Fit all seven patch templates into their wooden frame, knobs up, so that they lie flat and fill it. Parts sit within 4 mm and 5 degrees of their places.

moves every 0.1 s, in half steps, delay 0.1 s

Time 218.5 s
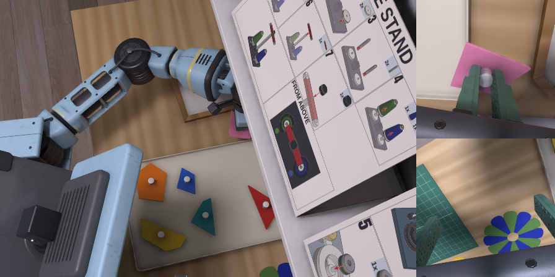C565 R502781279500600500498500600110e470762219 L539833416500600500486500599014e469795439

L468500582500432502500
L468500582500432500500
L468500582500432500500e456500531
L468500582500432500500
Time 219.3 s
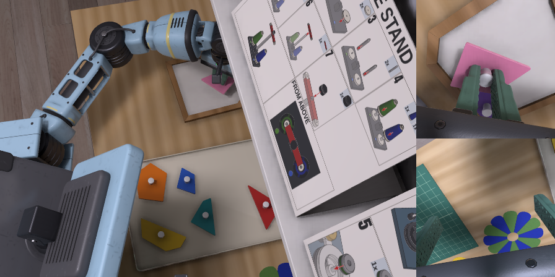C565 R502780279500600500498500600110e470762219 L525833451500600499408500538014e452798453

L471500577500434502500e474500512
L475502566500434500500e478498511
L480508552500440500500e482502509
L486526534500456500500
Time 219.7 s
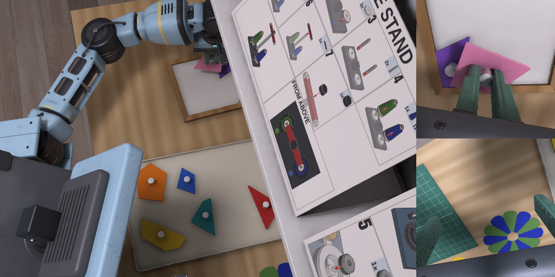C565 R502780279500600500498500600110e469762219 L520833465500600500400500495014e446799456

L493540520500472500500
L498540509502486500500
L499530502
L500516500500500500500
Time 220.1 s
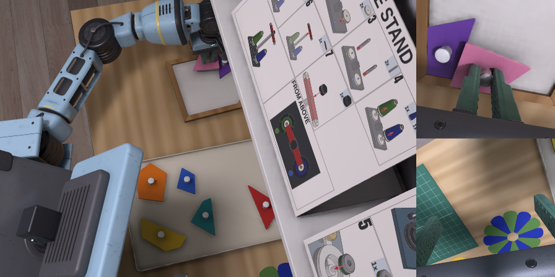C565 R502781279500600500498500600110e470762219 L518841471500600500404500471014e443802458

hold
L500500500
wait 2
L498502499500498500500
L498506499
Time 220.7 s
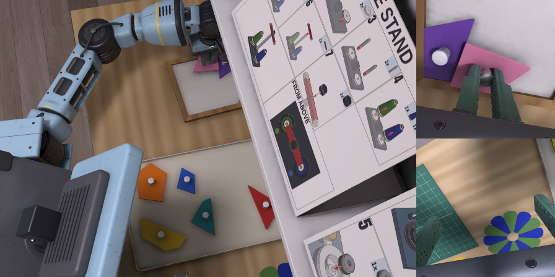C565 R502781279500600500498500600110e470762219 L518842471500600500404500471014e443802458

L500512498
L500514498
hold
L500502500
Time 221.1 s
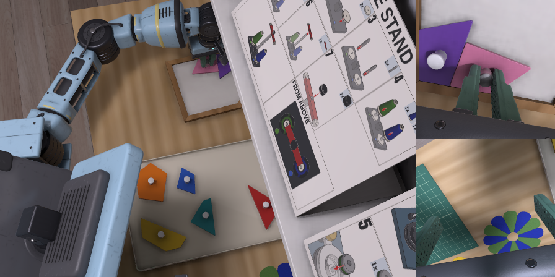C565 R502781279500600500498500600110e470762219 L517844470500600500405500470014e442803459

hold
hold
L500502500500500500523
hold
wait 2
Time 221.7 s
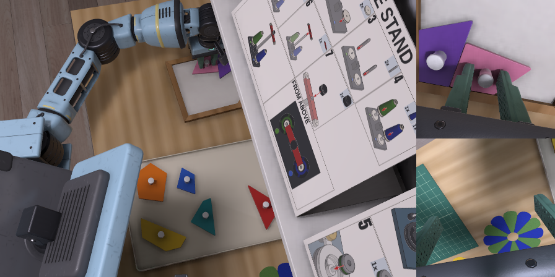C565 R502781279500600500498500600110e470762219 L517845470500600500405500470036e442803459

L500486500
L500464500
L501452494
L500458484500502500500
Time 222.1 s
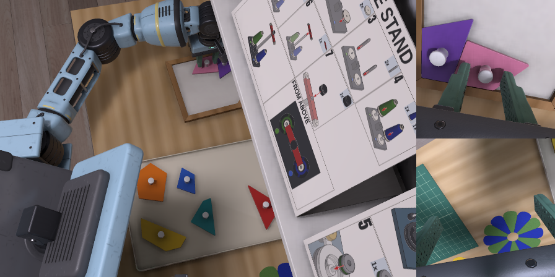C565 R502781279500600500498500600110e470762219 L517843470500600500405500470037e443802458

L499472463500504500500
L498488439500508500500
L497496420500510500500e496494501
L500500405500510500500e501492498
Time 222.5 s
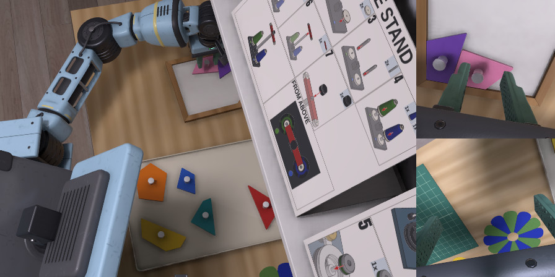C565 R502781279500600500498500600110e470762219 L517835464501600500404501472037e443801458

L501500395498510500500
L499502393499510502500
L499498393500512500500
L499500393500512500500
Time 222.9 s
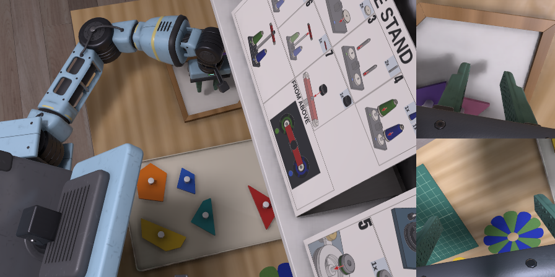C565 R502781279500600500498500600110e470762219 L517835441500600500402500481037e445800457

L499502395498510500500e531490482
L501502395498510500500e536484477
L501500395498510500500e539484474
L499500395498512500500
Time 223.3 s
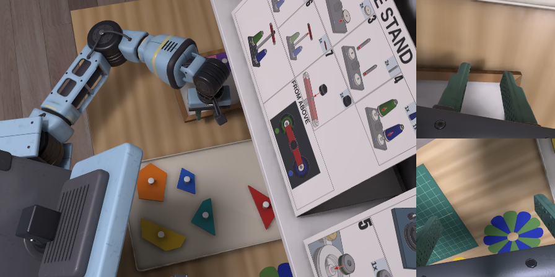C565 R502780279500600500498500600110e469762219 L517835418500600500401500489037e451798453

L499500395500512500500
L497500394500510500500
L499500393498510500500e550484453
L499500393498510500500e551484448
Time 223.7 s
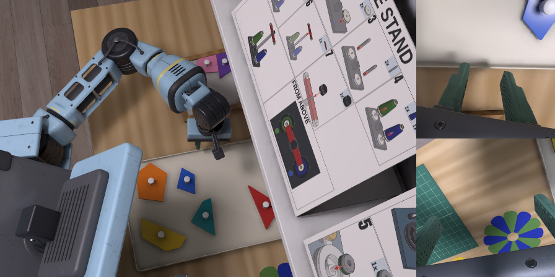C565 R502781279500600500498500600110e469762219 L517835395500600500400500497037e462796446

L499500395500512500500e552484442
L499500393500512500500e551486438
L500502399500510500500e547488437
L500502405498510500500
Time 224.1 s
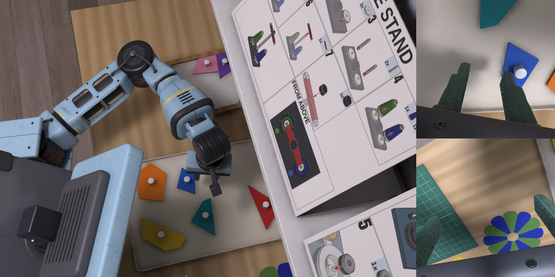C565 R502780279500600500498500600110e470762219 L517835372500600500400500506037e473792433

L500508422498510500500
L499514438500510498500
L500516459500506498500
L499514478
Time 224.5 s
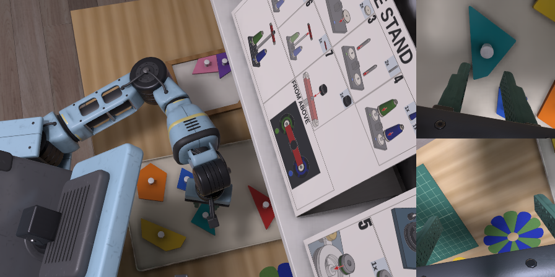C565 R502781279500600500498500600110e470762219 L517837354500600500401500513037e481791421

L500510492500502500500
hold
hold
hold
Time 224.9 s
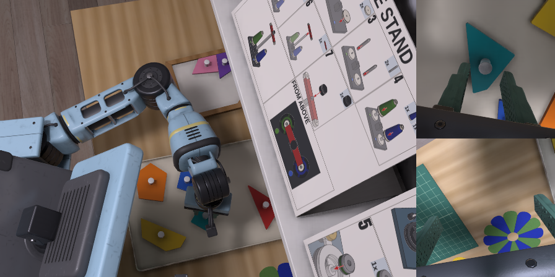C565 R502781279500600500498500600110e470762219 L517839351500600500401500515037e483792419

L500514500
L500528500
L500532500
L500526500
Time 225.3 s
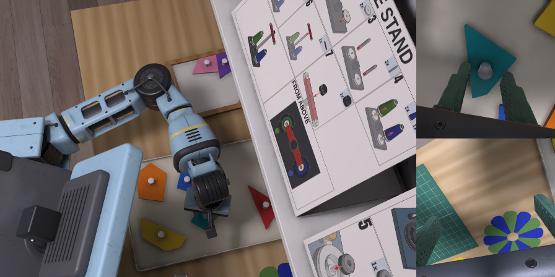C565 R502781279500600500498500600110e470762219 L517843351500600500401500515037e483794419

L500514500
hold
hold
L500500500498500500463
hold
